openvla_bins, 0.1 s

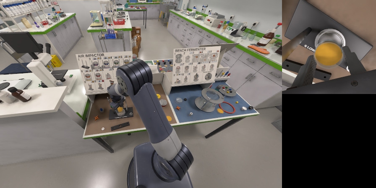R -174 123 775, 0 66 75, 55 -63 55, 53. Base. Head -6 49. Camera 751, 0 -66 -75

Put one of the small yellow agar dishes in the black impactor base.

128 132 133 128 128 128 116 128 128 128 128 128
